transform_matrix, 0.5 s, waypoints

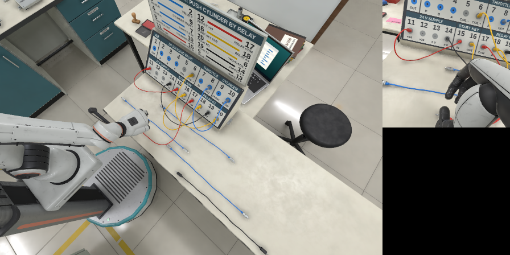R 450 -111 74, -3 38 -93, 97 -21 -12, 7, tips 25 46 155, 25 88 157, 9 61 105, -14 57 94, -30 55 84. Base. Camera 399 -587 892, 24 26 -93, 65 -76 -5
matrix: 0.242 0.970 -0.028 0.450 0.901 -0.213 0.379 -0.111 0.361 -0.117 -0.925 0.074; gripper: 0.007; thumb: 0.025 0.046 0.155; index: 0.025 0.088 0.157; middle: 0.009 0.061 0.105; ring: -0.014 0.057 0.094; little: -0.030 0.055 0.084
base: 0.000 0.000 0.000

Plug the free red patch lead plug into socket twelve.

matrix: 0.124 0.991 0.056 0.442 0.884 -0.136 0.447 -0.123 0.450 -0.006 -0.893 -0.002; middle: 0.009 0.061 0.104; ring: -0.014 0.057 0.093; little: -0.030 0.055 0.085
